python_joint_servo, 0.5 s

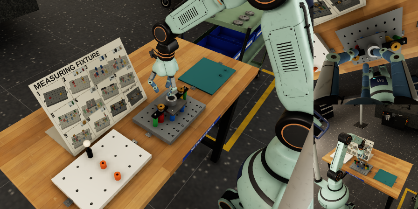R joints 0 17 107 -1 47 137, 451 1 994, 0 -1 -100, -73 -69 0, 42, tips 0 -29 147, 25 15 147, -25 15 146. Torso joints 281. Base. Camera 4 610 1619, 45 -57 -69, -78 -63 1
arm.servo_j([-0.005, 0.304, 1.873, -0.011, 0.827, 2.396])
arm.gripper.move(0.042)
arm.move_thumb(0.000, -0.029, 0.147)
arm.move_index(0.025, 0.015, 0.147)
arm.move_middle(-0.025, 0.015, 0.146)
torso.move(0.281)
base.move(0.000, 0.000, 0.000)

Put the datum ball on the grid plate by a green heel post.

arm.servo_j([-0.171, 0.345, 1.786, -0.033, 0.878, 1.718])
arm.move_thumb(0.000, -0.029, 0.146)
arm.move_index(0.025, 0.014, 0.147)
